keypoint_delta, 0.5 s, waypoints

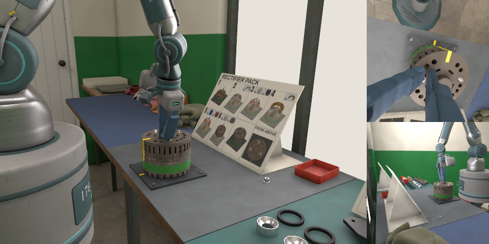R -52 263 793, -8 97 21, -39 -22 89, 7. Camera 399, 0 27 96, 100 0 0

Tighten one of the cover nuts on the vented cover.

R502496498502503492493499508
